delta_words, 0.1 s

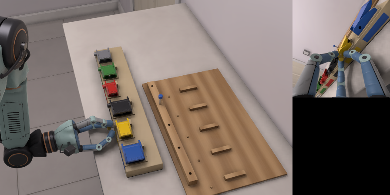R -106 750 590, 96 -1 29, 1 100 1, 16, tips 0 -16 146, 14 8 146, -14 8 146. Base. Camera 794, 0 73 69, 100 0 0

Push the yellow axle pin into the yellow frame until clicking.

R left 5 near 1 open 2t500500500i501501500m499501500 B500500500
